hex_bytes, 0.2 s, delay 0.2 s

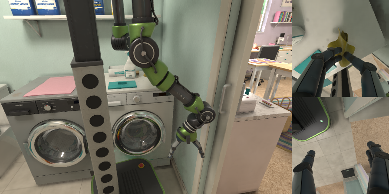R 180 551 564, 8 100 0, 100 -8 -2, 126, tips 0 -75 146, 12 74 147, -12 74 147. L 20 297 1283, 0 100 0, 83 0 -56, 2, tips 0 16 145, 12 -4 146, -12 -2 146. Base. Camera 1282, -1 41 91, 100 2 0

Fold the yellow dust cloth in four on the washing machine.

80080080080080080000080080080080080080080080080081085B7F4802865757FFF800800800800800800800800800800800800
